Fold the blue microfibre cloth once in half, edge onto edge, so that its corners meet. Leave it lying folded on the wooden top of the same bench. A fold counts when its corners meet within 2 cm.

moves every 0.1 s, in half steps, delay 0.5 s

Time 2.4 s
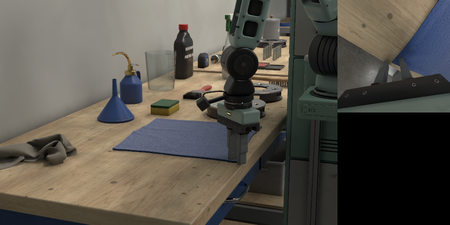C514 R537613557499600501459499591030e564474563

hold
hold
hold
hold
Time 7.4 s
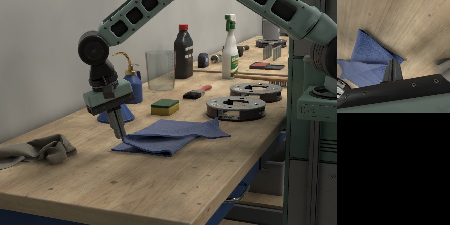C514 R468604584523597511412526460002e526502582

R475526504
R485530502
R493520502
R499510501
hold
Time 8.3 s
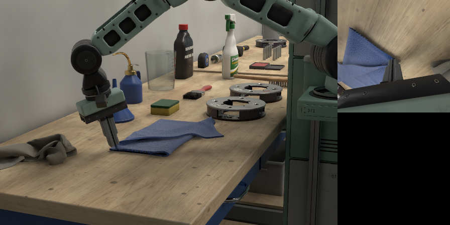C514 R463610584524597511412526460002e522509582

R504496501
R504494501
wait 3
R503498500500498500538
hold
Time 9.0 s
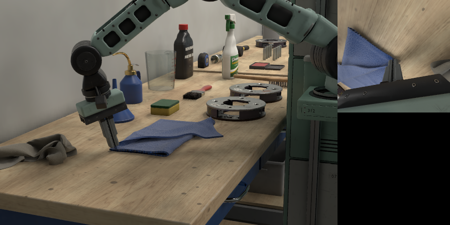C514 R463610584523597511412526460002e522509582

hold
R501498501
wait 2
R513480504500504500500
R530446511502512504500
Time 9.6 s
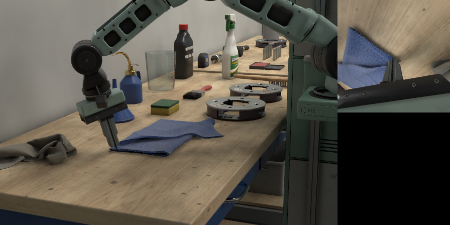C514 R463610584523597511412526459002e522508582

R554424521505520507500
R575430530505528510500
R593450534505534510500
R601464539505536510500
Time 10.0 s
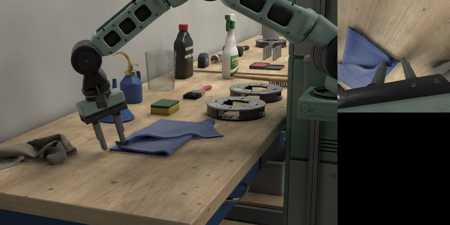C514 R464609584524597511412526460040e523508582

R604472539505536510500
R606480541506536511500
R604488539505536512500
R606494541503536511500
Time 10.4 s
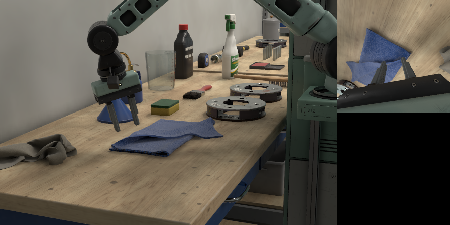C514 R474598588520597510406522473040e531495583

R606498541502536510500
R609502540502536510500
R607510539502536510500
R604516539502536510500
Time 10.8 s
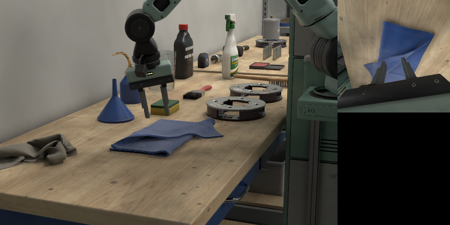C514 R493594596515598509401516497040e546481585

R598528537502536510500
R591544536502538510500
R570546527500530508500
R538528515
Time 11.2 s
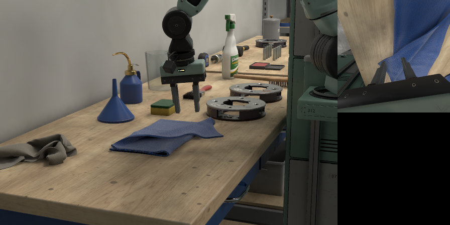C514 R516594604509599508403507524040e563470588

R513508504501504501500
hold
R501498499
hold
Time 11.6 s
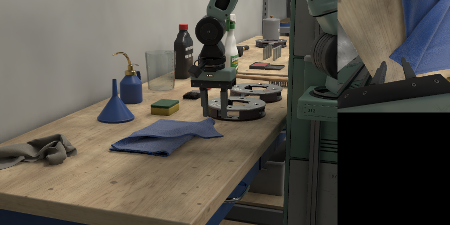C514 R531601610505600507410502544040e568468590

R501502501500500500494
R503528500500502500500
R504554498
R503560497
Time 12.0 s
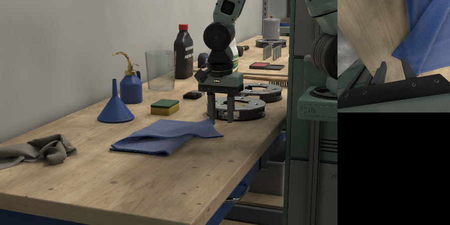C514 R534603611504600507412500547040e567468591

R501544499
R501522499500500500496
hold
hold
hold
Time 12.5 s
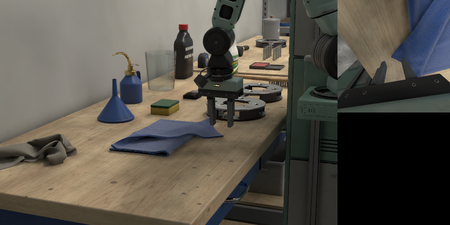C514 R534608611505600507412500548039e561471592

hold
hold
hold
R503504500500500500494
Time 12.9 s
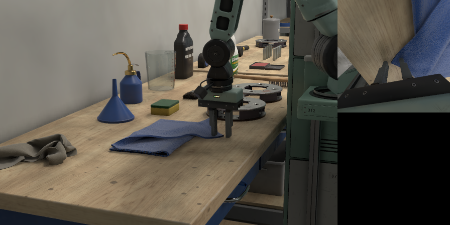C514 R534613611504600507412500548030e555474592

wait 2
R503502500
hold
R506502500500500497494
hold
R504502498499500499494
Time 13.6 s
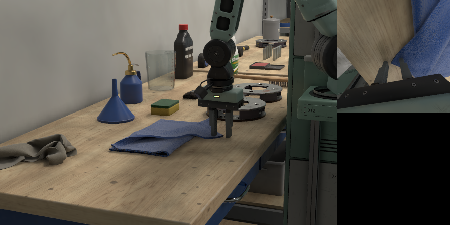C514 R534613611504600508412500548030e556474592

hold
R503502500499500499495
hold
R503502500501500499497
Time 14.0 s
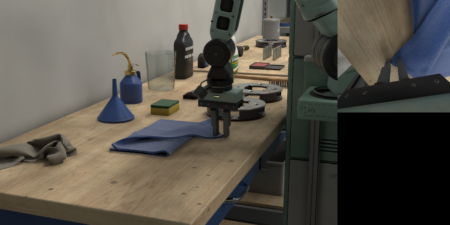C514 R533613611504600508412499548019e556474592

hold
R504502498500500500500
hold
R503502500499500499497
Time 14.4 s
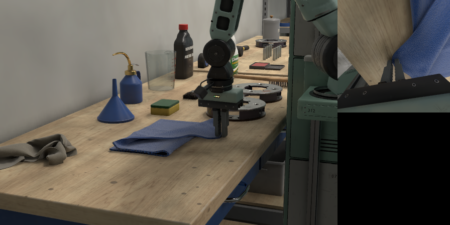C514 R534613611504600507413500548008e556474593

hold
hold
R503502500500500500504
R497484503499504499500
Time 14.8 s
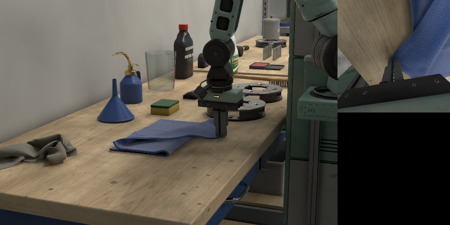C514 R534613611504600508413500549004e556474592

R486454506496510499500
R470426513493518499500
R456410520490524499500
R442410529489526498500
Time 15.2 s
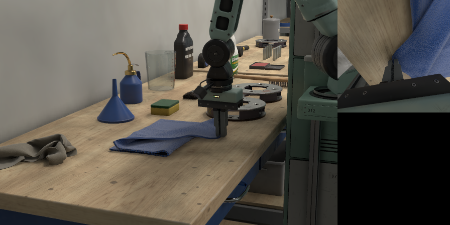C514 R534613611504600507413500549004e556474593

R434416535489526498500
R428430545489526498500
R424442553490524496500
R423458565490524496500
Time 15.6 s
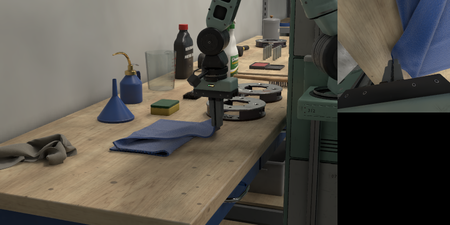C514 R530604613505600504417502555004e561471593

R426476574490524496500
R431496583490526496500
R440518586491526495500
R450538586491526495500
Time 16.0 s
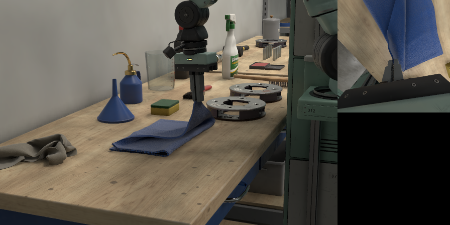C514 R517589620507600495427508568004e566469596

R462556584490524494500
R475570577490524494500
R483582568490524494500
R490570550493520496500
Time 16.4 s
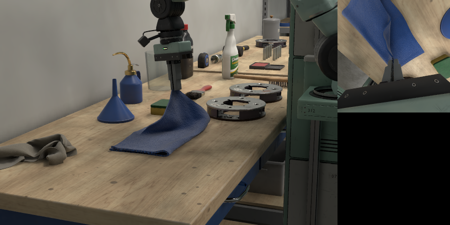C514 R502586634509599487440516578004e556475602

R496542529
R500512508500504500500
hold
hold
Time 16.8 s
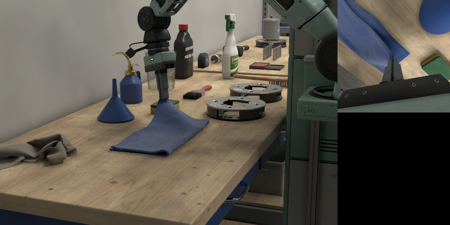C514 R495597649511597479454524586004e542488614

hold
R499508510
R497518519
R498530520501500501500
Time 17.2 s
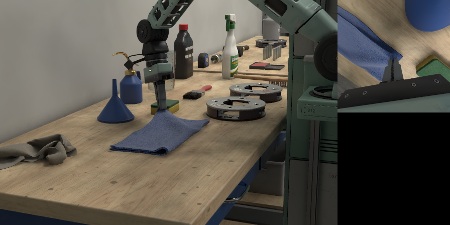C514 R494604654511596476460527588004e537496621

R498530511
R502522504
hold
hold
hold
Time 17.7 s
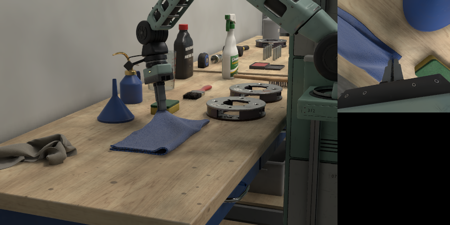C514 R494607656511596476460527588004e535499623

R501498501500500500536
hold
hold
hold
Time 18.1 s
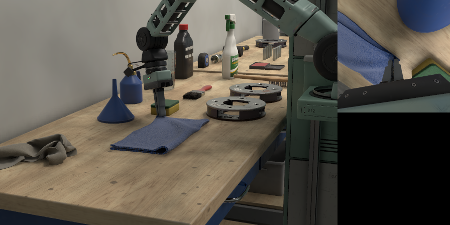C514 R493610657511597477460526588004e534500624

hold
hold
R503478497e502492489
R505444497
R511412494
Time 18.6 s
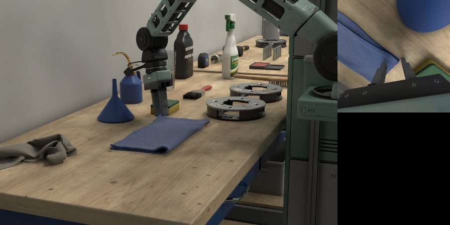C514 R493610658511597477460526588040e534500624

R518402492
R523402486
R532406483
R538408478
R545412473
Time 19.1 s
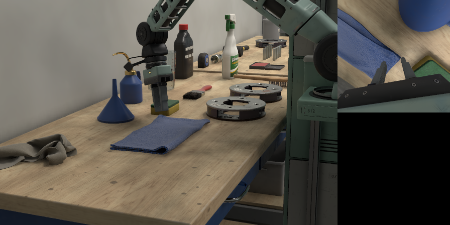C514 R494604657510597477460526588040e535499622

R540432476
R525462487
hold
hold
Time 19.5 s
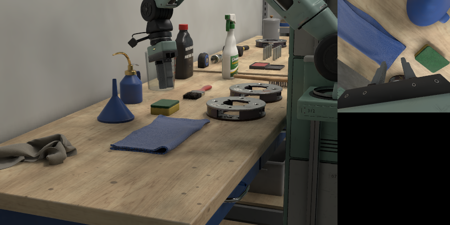C514 R499584654510597477460525588040e546485616

hold
hold
hold
hold
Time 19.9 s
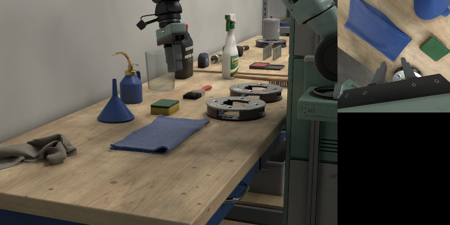C514 R504575651510597477460525588040e553479612

hold
hold
hold
hold
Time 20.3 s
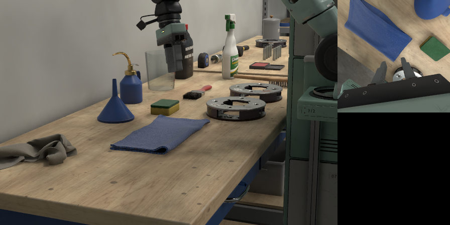C514 R504575651511597477460526588040e553479612

hold
hold
hold
hold
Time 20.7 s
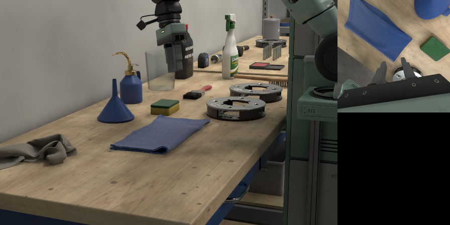C514 R504575651511597477460526588040e553479612

done
